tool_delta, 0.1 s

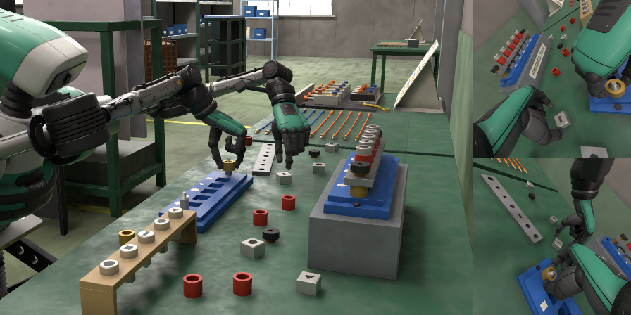R -17 356 1275, -1 100 0, 98 1 21, 12, tips 15 28 124, 15 65 125, 7 45 63, -10 43 56, -22 42 51. L 114 355 1296, 0 100 -1, -26 1 96, 27, tips 15 -18 125, 15 -76 125, 6 -44 75, -10 -40 66, -21 -39 59. Base. Camera 410, 0 26 97, 100 0 0

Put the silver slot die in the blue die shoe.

R502499510500500500488t500504499i500495499m500499501r499500500l501500500 L500501517500500500496t499496500i500504500m500500499r500500500l500500501 B500500500
